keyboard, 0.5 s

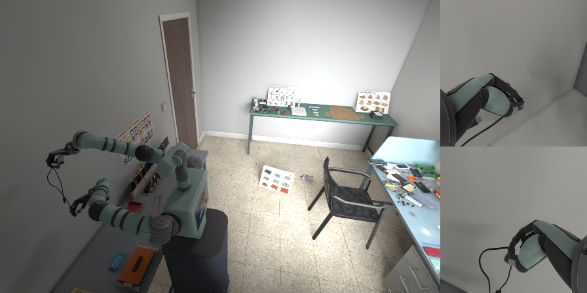R -804 650 800, -31 75 -58, -95 -18 27, 0, tips 15 32 90, 17 42 91, 5 37 54. L -797 947 777, -11 31 -94, 99 0 -12, 1, tips 13 -32 104, 18 -47 105, 3 -44 105. Base. Camera 2147, -1 55 83, 100 1 0

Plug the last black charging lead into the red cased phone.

R> s1 L> x1 B -4 -91 0.1
